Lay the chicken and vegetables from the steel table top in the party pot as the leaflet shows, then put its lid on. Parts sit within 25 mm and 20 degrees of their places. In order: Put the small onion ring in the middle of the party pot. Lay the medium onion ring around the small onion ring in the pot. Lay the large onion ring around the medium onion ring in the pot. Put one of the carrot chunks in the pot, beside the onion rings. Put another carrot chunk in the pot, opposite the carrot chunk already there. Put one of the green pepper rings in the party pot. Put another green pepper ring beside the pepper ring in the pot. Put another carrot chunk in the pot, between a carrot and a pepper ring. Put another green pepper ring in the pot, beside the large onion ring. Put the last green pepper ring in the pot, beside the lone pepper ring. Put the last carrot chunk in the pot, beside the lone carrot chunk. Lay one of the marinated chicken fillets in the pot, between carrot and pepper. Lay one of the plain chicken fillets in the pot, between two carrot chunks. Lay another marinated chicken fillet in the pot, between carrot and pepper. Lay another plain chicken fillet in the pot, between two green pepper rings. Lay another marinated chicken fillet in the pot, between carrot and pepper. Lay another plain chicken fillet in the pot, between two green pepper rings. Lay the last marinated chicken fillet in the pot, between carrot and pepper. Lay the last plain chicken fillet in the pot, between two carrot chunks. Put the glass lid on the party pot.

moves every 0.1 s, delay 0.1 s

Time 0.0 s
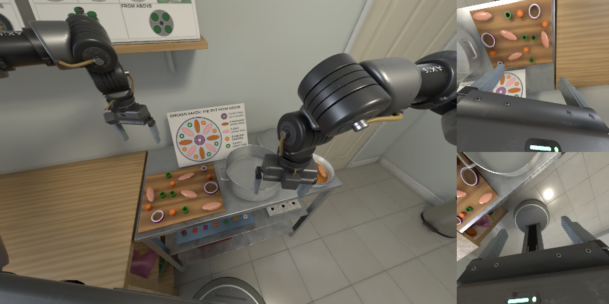C544 R533595307500600500599500489110e593518311 L421588357500600500401500511110e382512310

hold
R507502501500502500500e507498497 L503503495500502500500
R517506503500505500500e517496492 L507508488500506500500e498496496
R530510506500510500500e528492485 L512513480500511500500e498492493
R542513509500516500500e536489478 L515517473500515500500e498493493
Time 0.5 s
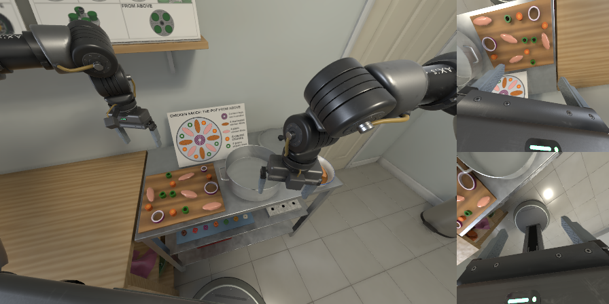C544 R538597308500600500599500484110e597517309 L423590353500600500401500517110e382512310

R548514511500519500500e538487473 L516519471500518500500e496499496
R547514510500519500500e534487472 L515519472500519500500e496504500
R544513509500519500500e532494475 L514519474500519500500e498506503
R544512508500519500500e534505478 L513519474499519499500e500506504
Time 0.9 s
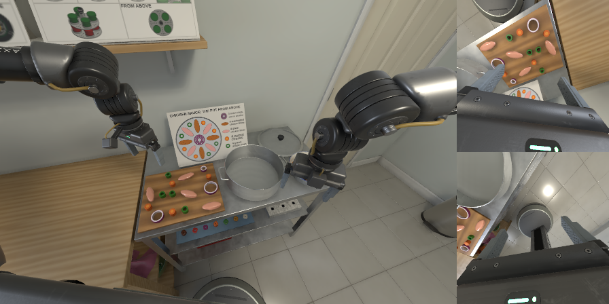C544 R557603313500600500591500458110e611512299 L429598342500600501409499542110e380511308

R545512508501519500500 L515519474499519499500
R547513508501519500500 L517518474500518500500
R544513507500517499500 L516517476500516500500e506510510
R537512506500514499500 L513517479500514500500e504511510
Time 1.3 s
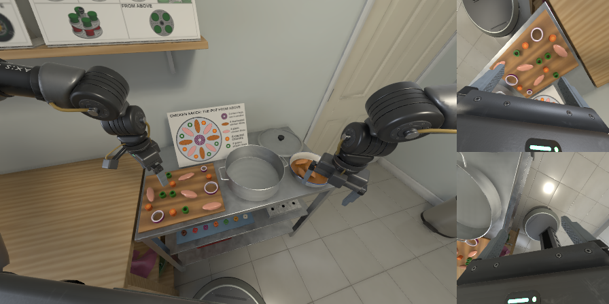C544 R577609316499600500575501434110e626517289 L436607330500600500424500565110e382514311

R527509505500510499500 L509515484500510500500
R518506504500506500500 L505511487499507500500
R510503503500503500500 L503505492499504499500
R505501501
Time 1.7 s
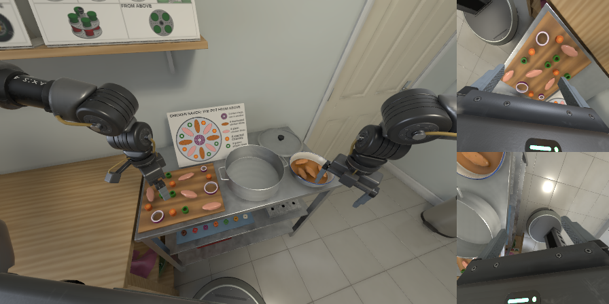C544 R588612318499600500566500425110e633522284 L439612324500600500434500575110e385517315

R501500500 L500500499
hold
hold
hold
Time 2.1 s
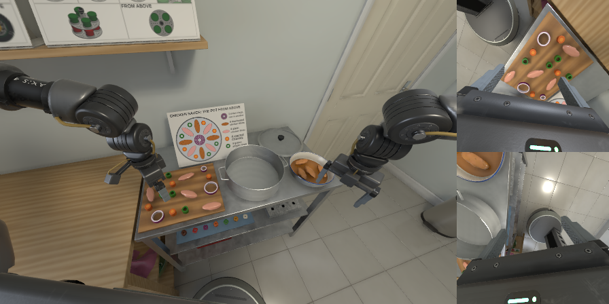C544 R588612318500600500566500425110e634523283 L440612323500600500435500576110e384518315

L500500500 B500500499
B500500495
B500500486
B500500476
L502500500 B500500466
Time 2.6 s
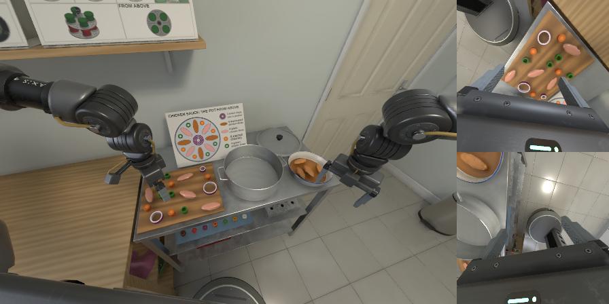C544 R588612318500600500566500425110e634523283 L440612323500600500435501576110e385518315

R502500499 B500500458
R502500499500501500500 B500500450
L501499500 B500500443
R500500499 B500500437
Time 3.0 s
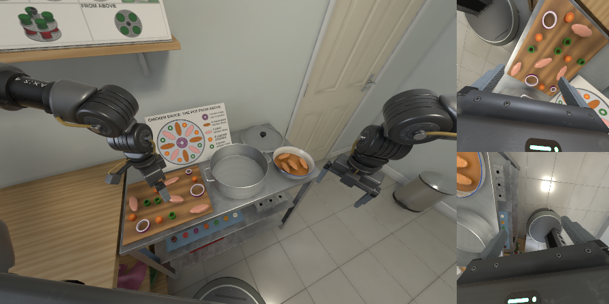C544 R588612318500600500565500424110e634523283 L440612323500600500435501576110e385518315

R500500499 B500500431
B500500426
L501500500 B500500422
R501500499 B500500421
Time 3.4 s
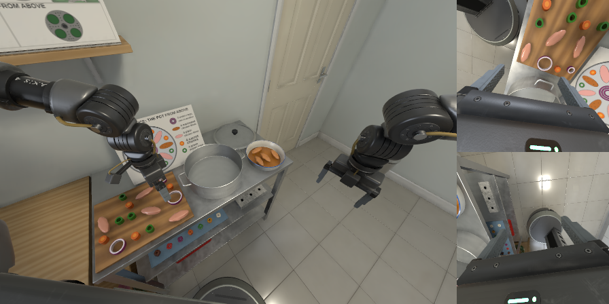C544 R589612318500600500565500424110e634523283 L440612323500600500435501576110e385518315

B500500418
B500500418
B500500418
B500500421
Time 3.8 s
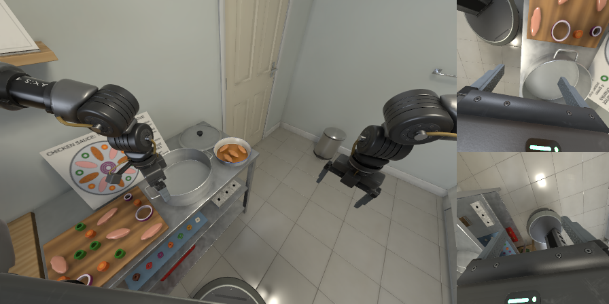C544 R588612318500600500565500424110e634523283 L440612324500600500435501576110e385518315

B500500423
B500500428
B500500433
B500500440
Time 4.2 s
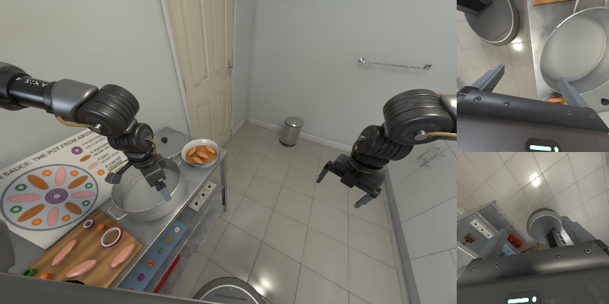C544 R588612318500600500565500424110e634523283 L440612324500600500435500576110e385518315

B500500447
B500500454
R499500501 L499500499 B500500463
B500500472
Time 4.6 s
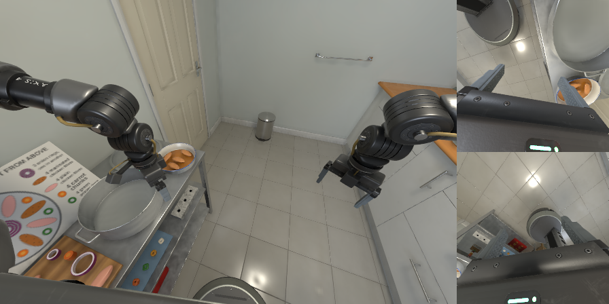C544 R588612318500600500565500424110e634523283 L440612324500600500435500576110e385518315

L498500500 B500500480
B500500490
R498499500 B504500497
L499500499 B513500498
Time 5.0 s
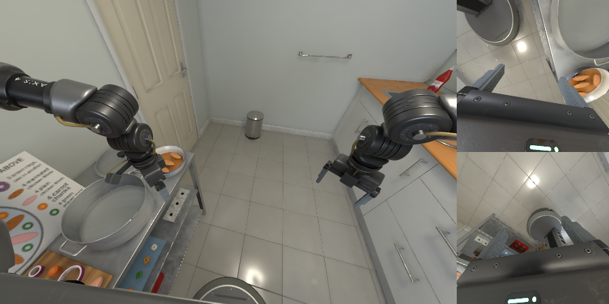C544 R588613318500600500565500424110e634523283 L440612324500600500435500576110e384518315

B526500495
R501502504 B539500492
B549500490
B557499488
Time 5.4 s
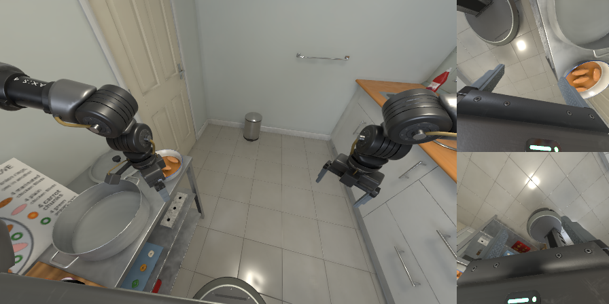C544 R588612318500600500565500424110e634523285 L440612324501600500435500576110e385518316

B561499486
L500500500 B563499487
B563499488
B559499488
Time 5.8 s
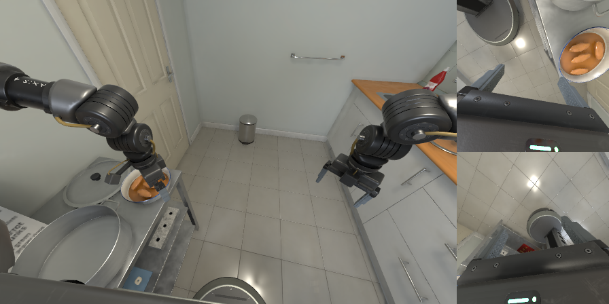C544 R588612318500600500565500424110e634523283 L440612323500600500435500576110e384518315

B551500490
B543500492
B531500493
B518500495
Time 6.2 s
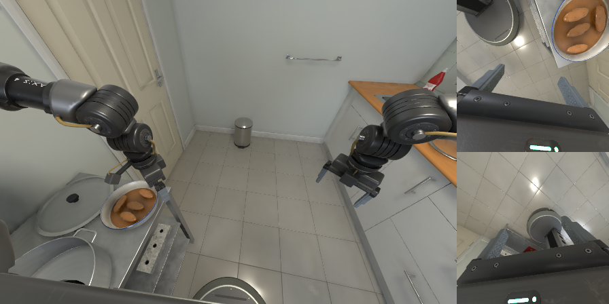C544 R588613318500600499565500424110e634523282 L439613323500600499435501576110e384518313

B507500499
B501500505
B500500512
B501500520
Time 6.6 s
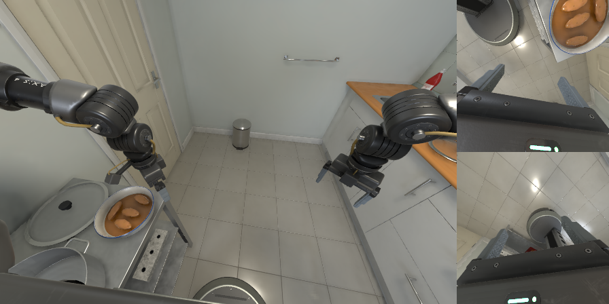C544 R588612318500600500565500424110e634523283 L440612323500600500435500576110e384518315

R499501502500499500500 B503500527
R499501502 B504500534
R499500501 L499500500 B504500541
B504500547
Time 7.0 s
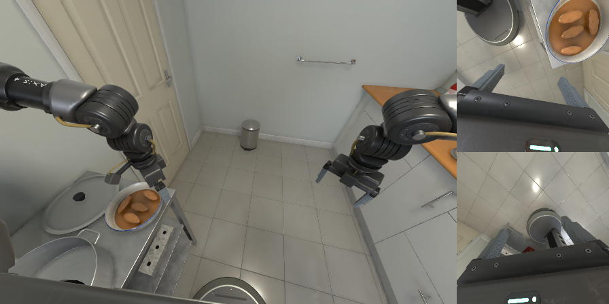C544 R588613318500600500566500425110e634523283 L440612323500600500435500576110e384518315

B505500553
R499499500 L498500499 B506500558
R499500501 B507500563
B508500568
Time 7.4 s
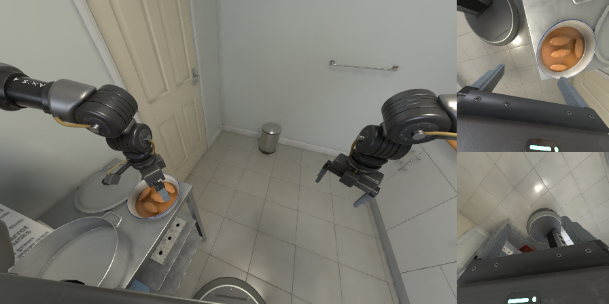C544 R588612318500600500566500425110e634523284 L439612323500600500435500576110e384518315

B508500572
B508500576
B508501579
R499499500 B509501582
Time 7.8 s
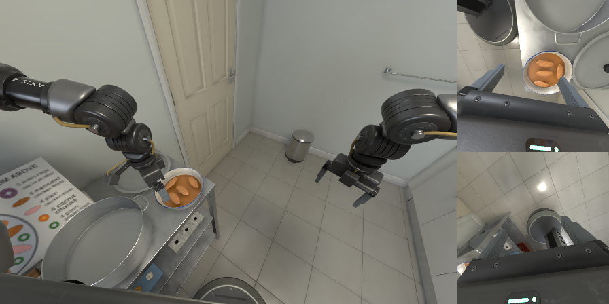C544 R588613318500600500566500425110e633523283 L439612323500600500435500576110e384518314

B509501584
B509501584
B509501584
B509501584
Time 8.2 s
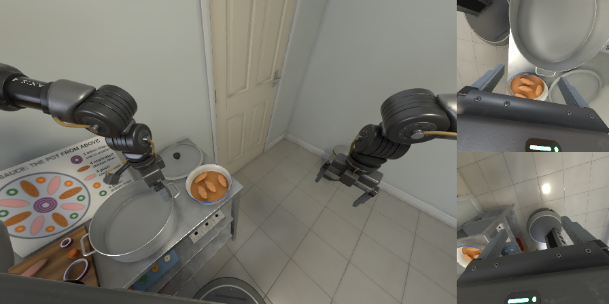C544 R588612318500600500566500425110e633523284 L439612323500600500435501576110e384518314

B509501585
B509501584
B508501580
B508501579
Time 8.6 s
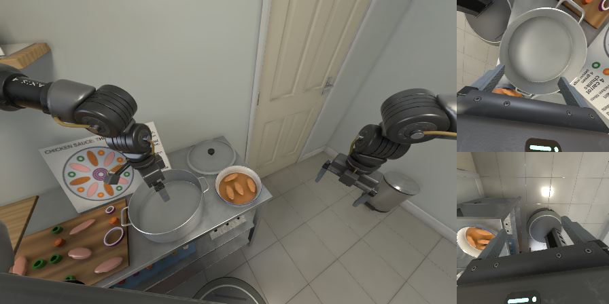C544 R588612318500600500566500425110e633523284 L439612323500600500435501576110e384518314

B508501577
B508501572
R500500499 B507501567
B507501562
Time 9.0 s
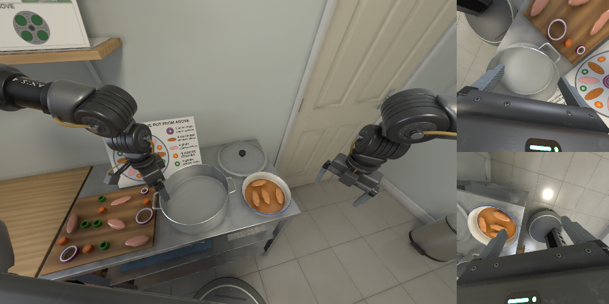C544 R588612318500600500566500425110e634523284 L439612323500600500435501576110e384518315

R501500499 B506501558
B506501553
B505500547
B504500542
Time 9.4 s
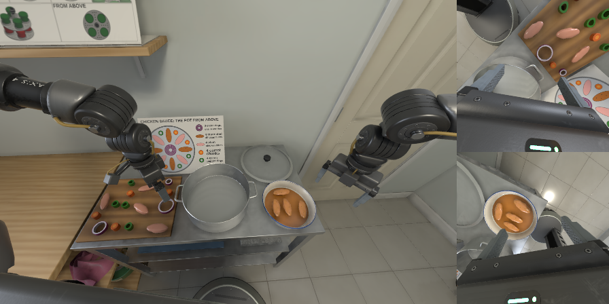C544 R588612318500600500566500425110e634523284 L439612323500600500435501576110e384518314

L501500500 B503500534
R501500499 B503500528
B502500521
R501500499 B501500514
